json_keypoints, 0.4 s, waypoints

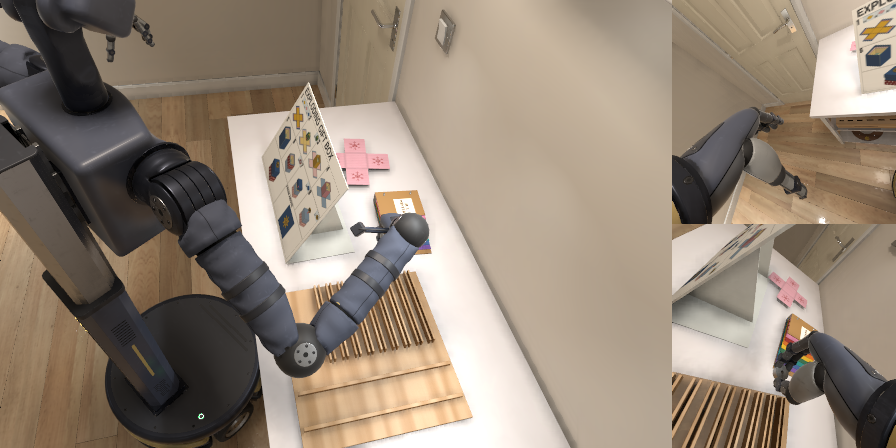R 429 -430 122, -1 0 -100, 75 66 -1, 12, tips 14 33 123, 25 58 125, 6 62 125, -10 43 56, -22 42 51. L 317 374 342, 0 0 -100, -100 0 0, 96, tips 15 12 123, 21 -106 124, 4 -106 125, -13 -107 122, -28 -104 102. Base. Camera -168 -729 1002, 50 38 -78, 66 -75 6
{"right": {"points": [430.4, -430.3, 241.9, 416.6, -441.2, 122.0, 440.9, -419.8, 121.7], "thumb": [14.3, 32.6, 123.1], "index": [24.5, 57.7, 124.7], "middle": [5.5, 62.4, 124.6], "ring": [-10.1, 42.6, 55.6], "little": [-21.8, 41.7, 50.6]}, "left": {"points": [317.0, 373.8, 462.4, 259.0, 373.9, 342.3, 375.0, 373.9, 342.4], "thumb": [15.0, 12.0, 123.1], "index": [21.1, -105.6, 124.2], "middle": [4.0, -106.2, 125.3], "ring": [-12.6, -106.9, 121.5], "little": [-28.1, -104.4, 102.2]}, "base": [0.0, 0.0, 0.000]}

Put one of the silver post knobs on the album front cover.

{"right": {"points": [574.9, -391.2, 262.3, 568.2, -398.8, 142.3, 581.7, -384.0, 142.3], "thumb": [18.3, 63.6, 109.1], "index": [20.6, 42.1, 118.6], "middle": [5.2, 45.2, 116.4], "ring": [-10.6, 42.2, 55.9], "little": [-21.3, 41.4, 50.9]}, "left": {"points": [316.8, 374.1, 462.2, 258.8, 374.1, 342.2, 374.8, 374.1, 342.2]}, "base": [0.0, -0.2, 0.000]}
